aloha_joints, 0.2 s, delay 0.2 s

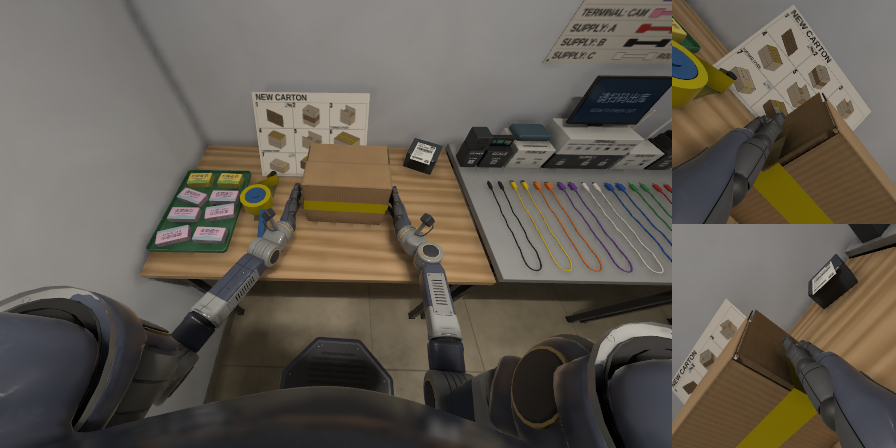R joints 28 3 -27 80 86 -29 7, 568 -89 867, 43 90 -7, 88 -44 -17, 30, tips 56 103 76, 26 143 97, 4 153 103, -17 145 97, -40 123 85. L joints 76 23 -102 82 26 2 91, 569 98 863, 51 -85 -11, -84 -52 15, 30, tips 55 -104 75, 27 -144 96, 4 -153 103, -18 -145 97, -40 -123 84. Torso joints 586. Base. Head 3 56. Camera 103 5 1435, 56 3 -83, 6 -100 0
[1.321, 0.405, -1.774, 1.433, 0.447, 0.032, 1.583, 0.31, 0.055, -0.104, 0.075, 0.027, -0.144, 0.096, 0.004, -0.153, 0.103, -0.018, -0.145, 0.097, -0.040, -0.123, 0.084, 0.494, 0.052, -0.469, 1.399, 1.493, -0.501, 0.116, 0.31, 0.056, 0.103, 0.076, 0.026, 0.143, 0.097, 0.004, 0.153, 0.103, -0.017, 0.145, 0.097, -0.040, 0.123, 0.085, 0.586, 0.000, 0.000, 0.000, 0.060, 0.978]

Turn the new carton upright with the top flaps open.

[1.010, 0.433, -1.356, 1.513, 0.442, -0.560, 1.736, 0.31, 0.056, -0.104, 0.074, 0.027, -0.144, 0.096, 0.004, -0.155, 0.100, -0.018, -0.146, 0.096, -0.040, -0.123, 0.085, 0.480, 0.272, -0.474, 1.408, 0.897, -0.805, 0.970, 0.29, 0.055, 0.104, 0.074, 0.027, 0.144, 0.097, 0.004, 0.154, 0.101, -0.018, 0.145, 0.097, -0.040, 0.123, 0.086, 0.587, 0.000, 0.000, 0.000, 0.061, 0.978]
